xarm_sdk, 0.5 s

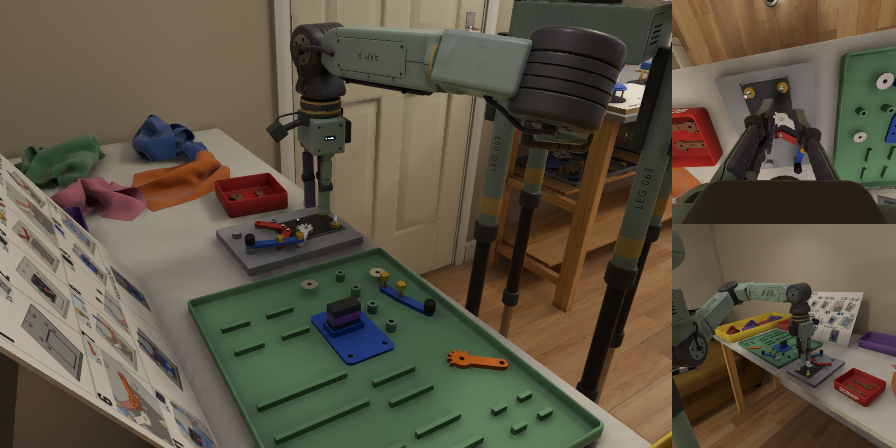R 525 -266 78, 0 -1 -100, 48 88 0, 24. Camera 1118 265 436, -68 -57 -45, -64 76 1
arm.set_servo_cartesian([524.7, -266.0, 77.6, -179.7, 0.3, 151.5])
arm.set_gripper_position(172)

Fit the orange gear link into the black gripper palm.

arm.set_servo_cartesian([563.2, -141.6, 76.0, -180.2, 0.0, 202.8])
